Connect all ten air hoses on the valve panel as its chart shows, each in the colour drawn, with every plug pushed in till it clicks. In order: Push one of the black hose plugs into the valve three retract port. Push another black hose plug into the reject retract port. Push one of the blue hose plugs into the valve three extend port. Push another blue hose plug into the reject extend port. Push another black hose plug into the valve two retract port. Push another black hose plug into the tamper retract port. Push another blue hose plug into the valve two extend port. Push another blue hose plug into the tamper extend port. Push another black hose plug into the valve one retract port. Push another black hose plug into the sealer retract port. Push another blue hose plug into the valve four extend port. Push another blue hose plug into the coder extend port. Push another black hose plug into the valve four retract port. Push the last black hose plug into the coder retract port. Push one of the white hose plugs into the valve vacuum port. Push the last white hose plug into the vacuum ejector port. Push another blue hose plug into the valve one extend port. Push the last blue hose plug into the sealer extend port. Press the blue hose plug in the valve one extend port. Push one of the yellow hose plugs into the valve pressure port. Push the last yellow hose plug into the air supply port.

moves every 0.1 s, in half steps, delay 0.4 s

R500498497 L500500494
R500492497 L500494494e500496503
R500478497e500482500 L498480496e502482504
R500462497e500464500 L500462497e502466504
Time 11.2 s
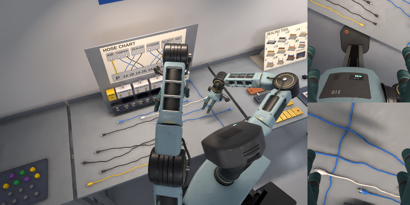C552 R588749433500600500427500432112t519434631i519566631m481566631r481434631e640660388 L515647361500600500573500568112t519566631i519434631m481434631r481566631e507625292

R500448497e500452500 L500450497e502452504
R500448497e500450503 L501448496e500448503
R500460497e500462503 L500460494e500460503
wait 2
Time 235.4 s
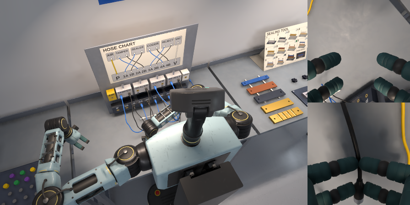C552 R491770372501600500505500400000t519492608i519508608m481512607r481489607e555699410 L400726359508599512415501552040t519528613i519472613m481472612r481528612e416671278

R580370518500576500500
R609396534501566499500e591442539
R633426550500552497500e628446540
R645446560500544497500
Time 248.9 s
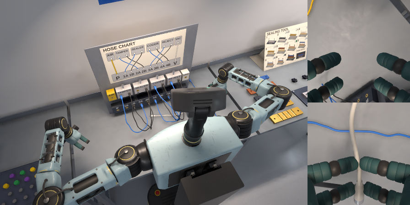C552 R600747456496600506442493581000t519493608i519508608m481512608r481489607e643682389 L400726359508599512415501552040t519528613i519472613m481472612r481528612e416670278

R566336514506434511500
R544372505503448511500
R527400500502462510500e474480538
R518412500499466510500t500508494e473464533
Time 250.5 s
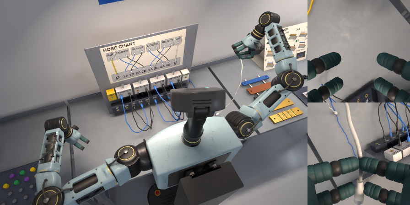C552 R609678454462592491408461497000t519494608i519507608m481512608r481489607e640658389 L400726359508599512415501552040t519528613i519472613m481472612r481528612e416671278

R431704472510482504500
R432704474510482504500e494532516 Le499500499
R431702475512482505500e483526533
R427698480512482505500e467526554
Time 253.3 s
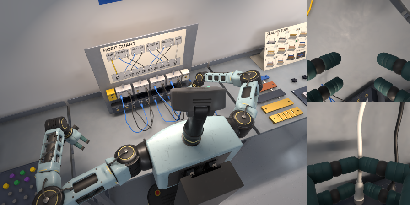C552 R549767455459590489416458466000t519494608i519506607m481512608r481489607e618679413 L400726359508599512415501552040t519528613i519472613m481472612r481528612e416670278

R495496520
R494496522
R494498522
R494498522
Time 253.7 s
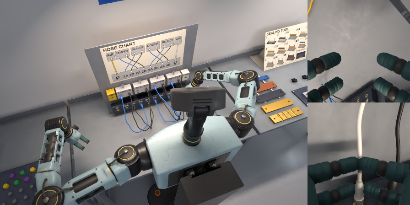C552 R548767459459590489416457466000t519494608i519507607m481512608r481489607e615680414 L400726359508599512415501552040t519528613i519472613m481472612r481528612e416670278

hold
hold
R499500504
R503498497
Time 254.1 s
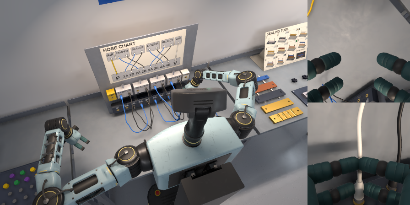C552 R547766460459590489416458466000t519494608i519506607m481512608r481489607e613681415 L400726358508599512415500552040t519528613i519472613m481472612r481528612e416670278

R504498496
hold
hold
hold
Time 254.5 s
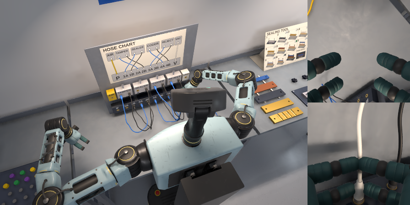C552 R547767461459590489416458466000t519494608i519507607m481512608r481489608e613682415 L400726359508599512415501552040t519528613i519472613m481472612r481528612e416670279

R501498499
Rt500502497i500495495m500492495r500507495
Rt500493500i500505500m500501499r500499499
Rt500487501i500513501m500507501r500492501
Rt500487502i500514502m500508501r500492501
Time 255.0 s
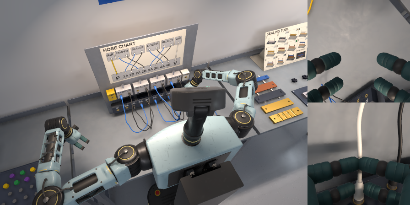C552 R547767461459590489416458466000t519494608i519507607m481512608r481488608e613681415 L400726359508599512415501552040t519528613i519472613m481472612r481528612e416670278

Ri500513501m500507501r500492501
Ri500506501m500503501r500497501
Rt500499500i500501500m500501500
hold
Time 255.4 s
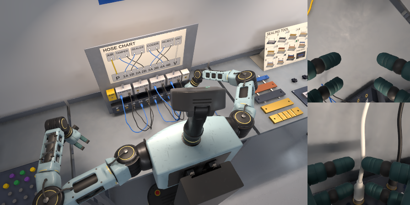C552 R547766461459590489416458466012t519485608i519513608m481516608r481484608e613681415 L400726359508599512415501552040t519528613i519472613m481472612r481528612e416670278

hold
R511482497t500492503i500507503m500508503r500492503
R522468493500502500500
R547460478503510494500
R571464457502520489500
R597482428502534480500m500501501e594474437
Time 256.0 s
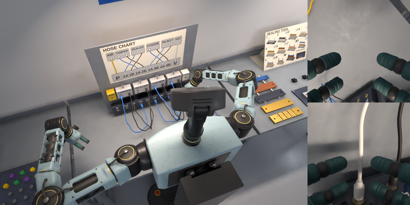C552 R547766461459590489416458466025t519480609i519521609m481520609r481480609e613681415 L400726359508599512415501552040t519528613i519472613m481472612r481528612e416670278

R613500408500544473500i500501501e605492419
R619516398498550469500e603508407 Le499502501
R622522395497554468500e591520402
R623524393494556468500
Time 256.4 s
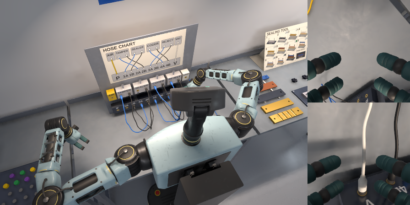C552 R553761459461592492414460470039t519472612i519528612m481528612r481472612e620677411 L400726359508599512415501552040t519528613i519472613m481472612r481528612e416670278

R625524394493556466500
R622524395490554467500
R615522402487550470500
R595518419487542475500
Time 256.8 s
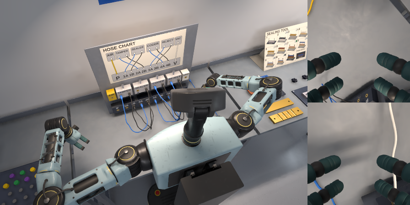C552 R571763444474596500404474493040t519472612i519528613m481528613r481472612e637677398 L400726359508599512415501552040t519528613i519472613m481472612r481528612e416671278

R573514440490530481500
R545510462494518486500
hold
hold
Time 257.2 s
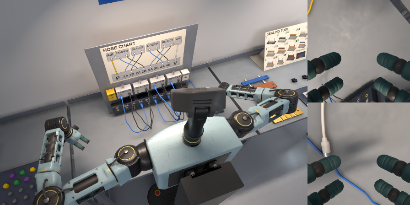C552 R591766428491600502403491523040t519472612i519529613m481528613r481472612e648680381 L400726359508599512415501552040t519528613i519472613m481472612r481528612e416671278

hold
hold
R501518493500492500500t500503498i500497497m500497497r500503498
R499536489499482501500i500492496m500493496
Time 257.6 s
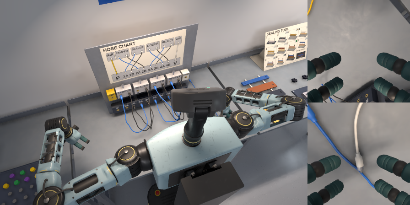C552 R600768421499600499406499535040t519472612i519529613m481528613r481472612e651681374 L400726359508599512415501552040t519528613i519472613m481472612r481528612e416671279

R498558487499476501500t500503497i500496497m500497497r500503497
R495566488500474503500t500503498i500497498m500497498r500503498
R490560491501478501500t500503499i500498499m500497499r500503499
R481542497501482501500t500501500m500499500r500501500
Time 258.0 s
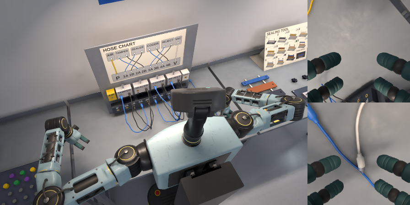C552 R600769421500600498406501535039t519473612i519528612m481528612r481472612e651681374 L400726359508599512415501552040t519528613i519472613m481472612r481528612e416671279

R472524501500484500500t500503499i500494498m500495498r500504498
R468512503500484500500t500501500i500499500m500499500r500501500
R480514501500486500500t500504498i500495497m500495497r500506497
R497518500t500500501i500501501m500501501r500501501
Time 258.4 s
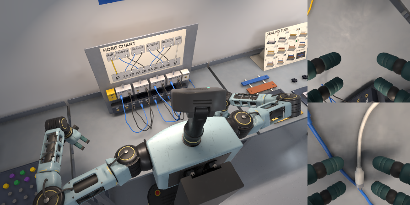C552 R600778419499600497403500523030t519477609i519523609m481523609r481476609e649681379 L400726359508599512415501552040t519528613i519472613m481472612r481528612e416671279

R507516498t500500501
R508510497
hold
Rr500498501
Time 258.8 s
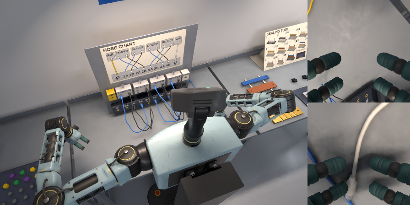C552 R595782419500600497401500514024t519479608i519519608m481520608r481479608e646682385 L400726359508599512415501552040t519528613i519472613m481472612r481528612e416671279

Rr500497502
Ri500501501m500501502
Rt500505500i500495500m500496501r500504501
hold
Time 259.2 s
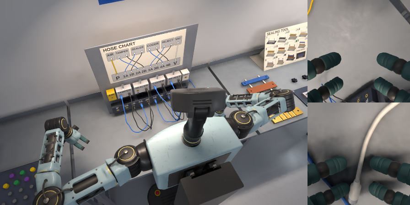C552 R596783420500600498401500512024t519480609i519520609m481520608r481481608e646682385 L400726359508599512415501552040t519528613i519472613m481472612r481528612e416671279

Rt500505500m500496501
Rt500505500i500495500m500496501r500504501
Rt500505500m500496501r500504501
Rt500505500i500496500m500496501r500504501
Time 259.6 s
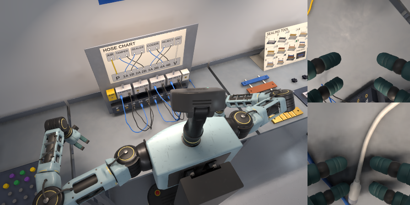C552 R596783420500600498401500512024t519480609i519520609m481520608r481481608e646682385 L400726359508599512415501552040t519528613i519472613m481472612r481528612e416671279

Rt500505500i500496500m500501501r500499501
Rt500505500i500495500r500498501
Rt500505500i500495500
Rt500505500i500495500
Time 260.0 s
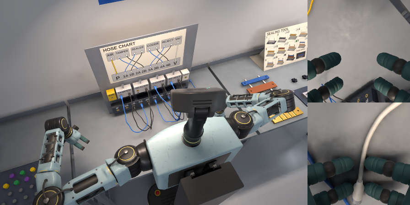C552 R596783419500600498401500512010t519488609i519514609m481514608r481486608e646682385 L400726359508599512415501552040t519528613i519472613m481472612r481528612e416671279

Rt499500500i500499500r500499501
Rt500503498i500495497m500495498r500505498
Rt500506495i500490492m500490494r500510494
Rt500508493i500487489m500487491r500513491
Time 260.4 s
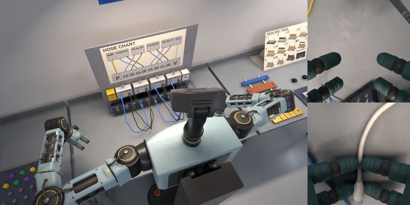C552 R596783419500600498401500512001t519493609i519510609m481514608r481486608e646682385 L400726359508599512415501552040t519528613i519472613m481472612r481528612e416671279

Ri500487490m500488492r500512492
hold
Rt500507495i500488491
hold
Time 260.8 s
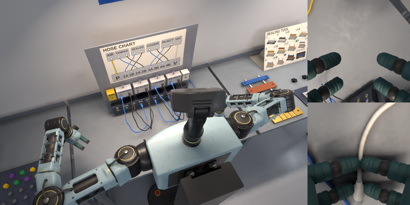C552 R596784419500600498401500512000t518494608i519509609m481513607r481488607e646682385 L400726359508599512415501552040t519528613i519472613m481472612r481528612e416671279

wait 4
R501482499
R501460499
R499430501
R492406503500498500500
R479384511500492500500
R464370522500486500500
